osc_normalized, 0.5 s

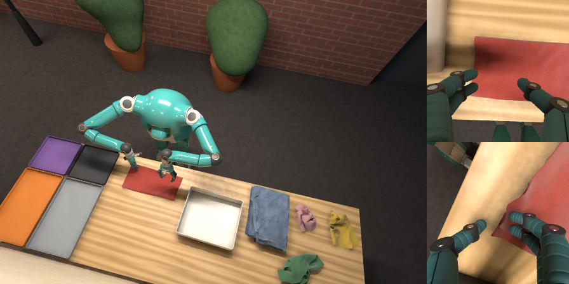R 341 -161 821, 4 3 -100, 82 57 5, 33, tips 0 -26 146, 12 25 146, -12 24 147. L 428 140 948, 30 0 -95, 0 -100 0, 59, tips 0 38 146, 12 -38 147, -12 -38 147. Base. Camera 920 493 2483, -48 -6 -87, -22 97 5

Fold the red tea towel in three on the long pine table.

[0.055, 0.036, 0.008, 0.000, 0.000, 0.000, 0.79, 0.000, 0.058, 0.000, 0.000, -0.038, -0.001, 0.000, -0.047, 0.000, 0.000, 0.000, 0.000, 0.000, 0.000, 0.000, 0.06, 0.000, 0.000, 0.000, 0.000, 0.000, 0.000, 0.000, 0.000, 0.000, 0.000, 0.000, 0.000]
